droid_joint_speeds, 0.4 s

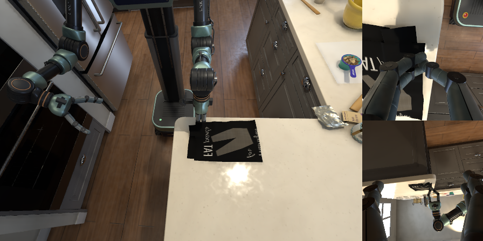R joints 27 19 81 66 -104 -164, 545 -202 1029, 1 72 -69, -100 6 5, 126, tips 0 -75 145, 12 74 147, -12 74 147. L joints 19 2 97 2 -114 0, 511 252 961, 3 0 -100, -100 0 -3, 0, tips 0 1 144, 12 -2 145, -12 -3 146. Torso joints 829. Camera 859 242 1586, -47 -11 -88, -6 99 -9

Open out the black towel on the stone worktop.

[0.00, 0.00, 0.00, 0.00, 0.00, 0.00, 0.00, 0.000, 0.000, 0.000, 0.000, 0.000, 0.000, 0.000, 0.000, 0.000, 0.00, -0.02, 0.01, -0.02, 0.00, 0.00, 1.00, 0.000, -0.003, 0.000, 0.000, 0.000, 0.000, 0.000, 0.003, 0.000, 0.000]
